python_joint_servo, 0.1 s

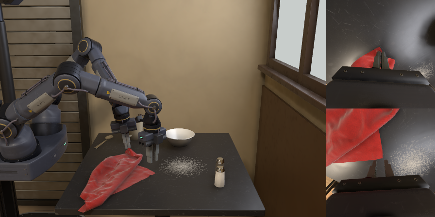R joints 1 54 7 62 -28 68 -122, 616 -204 806, 0 0 -100, 69 73 0, 21. L joints -25 52 6 90 -37 47 -26, 492 -21 782, 14 0 -99, 98 14 14, 2. Torso joints 411. Camera 687 -1366 1365, -2 96 -29, 100 2 -1
right.servo_j([0.023, 0.942, 0.121, 1.077, -0.481, 1.187, -2.137])
right.gripper.move(0.021)
left.servo_j([-0.435, 0.907, 0.112, 1.574, -0.652, 0.827, -0.458])
left.gripper.move(0.002)
torso.move(0.411)

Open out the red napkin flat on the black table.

right.servo_j([0.029, 0.976, 0.113, 1.115, -0.496, 1.114, -2.119])
left.servo_j([-0.435, 0.907, 0.112, 1.573, -0.652, 0.828, -0.459])
left.gripper.move(0.000)
